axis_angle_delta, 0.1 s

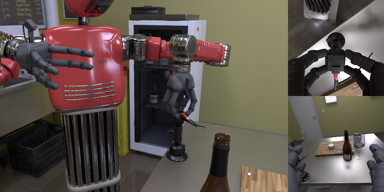R 465 -93 383, 63 75 -22, 75 -66 -11, 126, tips 18 -74 147, 18 74 147, -18 74 147, -18 -74 147. L 373 270 180, 0 0 -100, -15 99 0, 29, tips 18 22 145, 18 -23 145, -18 -23 145, -18 23 145. Camera 1078 -145 505, -88 35 -31, 37 93 1

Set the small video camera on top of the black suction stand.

right position: 0.0 0.0 0.0; rotation: -0.20 -0.98 -0.07 0.1
left position: 0.0 0.0 -0.2; rotation: 0.00 0.00 -1.00 29.0; gripper: 1.4; thumb: 0.0 -3.0 -1.4; index: 0.0 4.2 -2.4; middle: 0.0 4.2 -2.4; ring: 0.0 -4.3 -2.4
